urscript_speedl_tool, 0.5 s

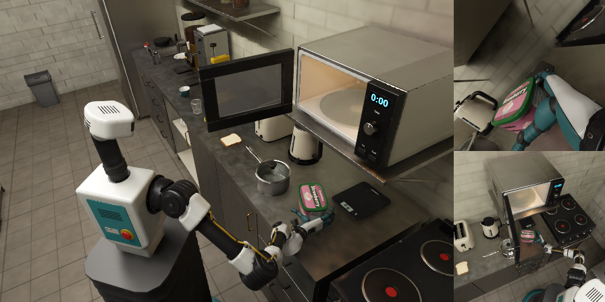R 277 1079 943, 13 8 99, 99 -2 -13, 96, tips 16 -37 106, 21 130 107, 4 131 108, -13 131 104, -30 123 86. Camera 1145, -6 61 79, 100 10 0

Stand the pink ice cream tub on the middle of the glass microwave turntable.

speedl(in_tool([0.001, -0.001, 0.023, 0.00, 0.00, -0.01]), a=5)
rq_move(0)
set_thumb([0.000, 0.000, 0.000])
set_index([0.000, 0.000, 0.000])
set_middle([0.000, 0.000, 0.000])
set_ring([0.000, 0.000, 0.000])
set_little([0.000, 0.000, 0.000])
